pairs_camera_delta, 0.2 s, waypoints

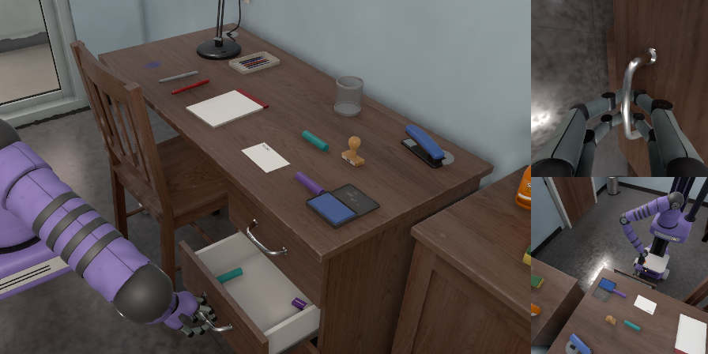R -157 371 1395, 47 47 75, 67 -74 5, 0, tips 18 2 142, 18 9 147, -18 9 147, -18 1 142. Camera 1159, 1 -81 -58

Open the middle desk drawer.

position x=-27 y=+10 z=-16 rotation rx=+0.2 ry=+0.0 rz=+0.2 grip=+1 thumb thumb_x=+0 thumb_y=+23 thumb_z=-17 index index_x=+0 index_y=-46 index_z=-38 middle middle_x=+0 middle_y=-46 middle_z=-37 ring ring_x=+0 ring_y=+34 ring_z=-28
